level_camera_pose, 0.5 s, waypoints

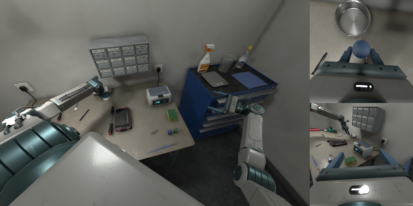R 358 506 482, -87 8 49, 46 -25 85, 110. L -408 642 670, -12 88 46, 96 -1 26, 57. Camera 750, 0 74 67, 100 0 0
R589627371413508549546475585110 L398661417488588546596499526057

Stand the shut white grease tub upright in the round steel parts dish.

L381664435482588545593500537047
